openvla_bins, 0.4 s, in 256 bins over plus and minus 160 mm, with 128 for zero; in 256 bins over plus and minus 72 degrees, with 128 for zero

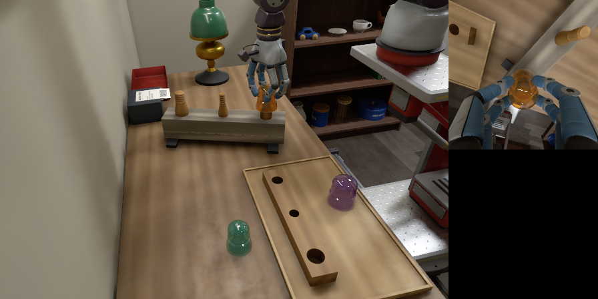R 116 -156 893, 4 81 59, -58 -46 67, 29, tips 19 -22 146, 18 23 146, -18 24 146, -18 -24 147. Base. Camera 566, -5 -81 -59

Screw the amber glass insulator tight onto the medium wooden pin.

128 128 128 131 177 164 60 128 117 132 128 144 134 128 146 134 128 111 134 128 128 128
